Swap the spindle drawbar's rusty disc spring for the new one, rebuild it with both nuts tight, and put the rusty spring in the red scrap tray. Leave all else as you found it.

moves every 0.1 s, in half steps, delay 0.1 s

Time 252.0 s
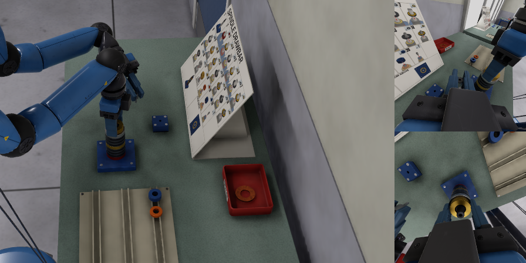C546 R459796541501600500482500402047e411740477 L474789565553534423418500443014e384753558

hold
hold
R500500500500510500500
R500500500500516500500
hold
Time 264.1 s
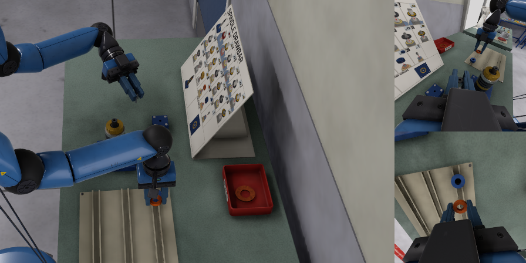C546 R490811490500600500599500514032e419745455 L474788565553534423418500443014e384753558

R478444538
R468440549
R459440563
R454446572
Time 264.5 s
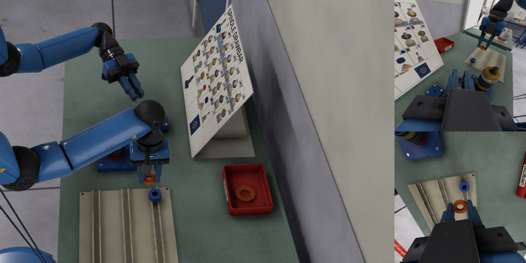C546 R485798499500600500599500514032e417745457 L474789565553534423418500443014e384753558

R451452578
R449458579
R451468575
R453476571
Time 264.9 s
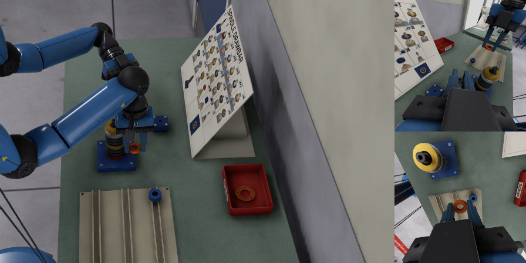C546 R474788517500600500599500514032e414744465 L474789565553534423418500443014e384753558

R458484564
R461488558
R465490554
R470494550
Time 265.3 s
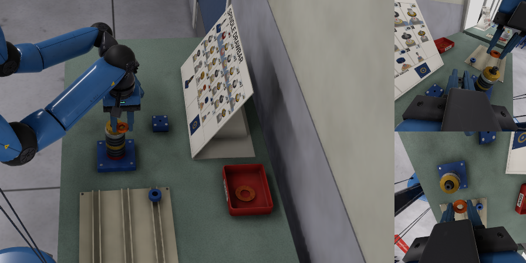C546 R465785531500600500599500514032e413742472 L474789565553534423418500443014e384753558

R473504545
R476510537
R486512520
R495510507
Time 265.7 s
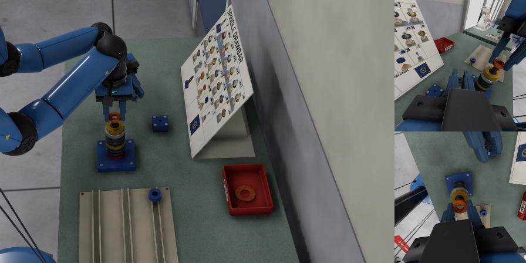C546 R459786540500600500599500514032e412740477 L474789565553534423418500443014e384753558

hold
hold
hold
hold
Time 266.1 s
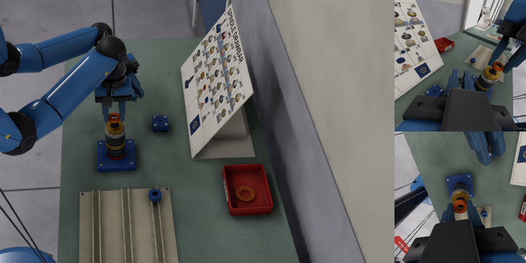C546 R459787540500600500599500514032e411740477 L474789565553534423418500443014e384753558

hold
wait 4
R500502500
R500504500
R500504500
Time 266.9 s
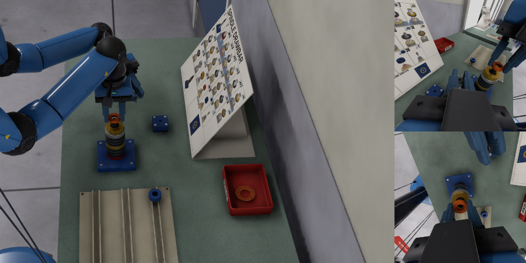C546 R459787540500600500599500514032e411740477 L474789565553534423418500443014e384753558

R500504500
R500504500
R499504498
R499504498
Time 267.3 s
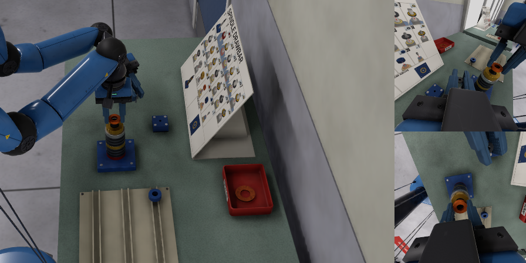C546 R459788540500600500599500514032e411740477 L474789565553534423418500443014e384753558

R500504500
R500504500
R500504500
R500504500
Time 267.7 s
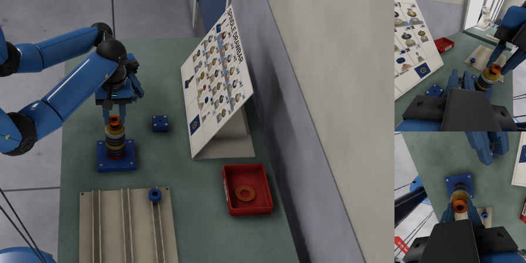C546 R459789540500600500599500514032e411740477 L474789565553534423418500443014e384753558

R500504500
hold
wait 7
R500502500
R500506500
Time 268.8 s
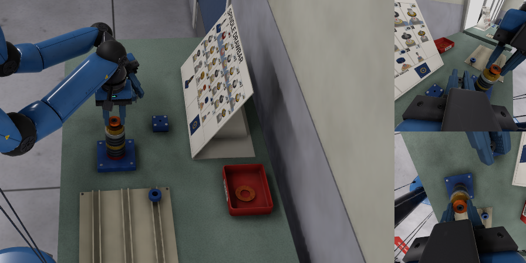C546 R459790540500600500599500514032e411740477 L474789565553534423418500443014e384753558

R500506500
R500506500
R500506500
R500506500
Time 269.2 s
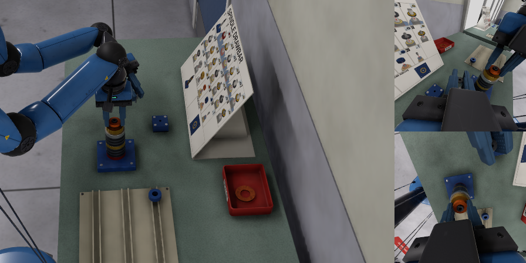C546 R459791540500600500599500514032e411740477 L474788565553534423418500443014e384753558

R499504498
R499504498
hold
hold
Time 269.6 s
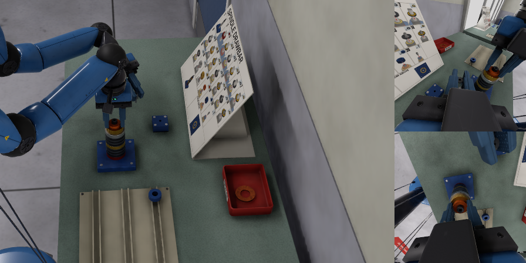C546 R459792540500600500599500514032e411740477 L474789565553534423418500443014e384753558

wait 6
R500498500500502500517
hold
R500500500500500500500
hold
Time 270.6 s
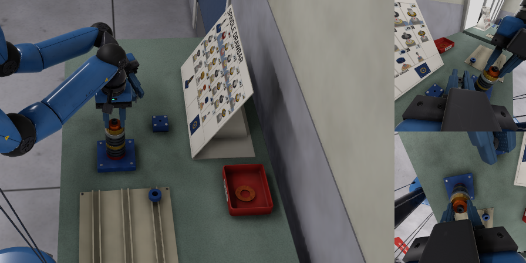C546 R459792540500600500599500513032e411740477 L474789565553534423418500443014e384753558

hold
hold
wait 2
R500474500
R502454499
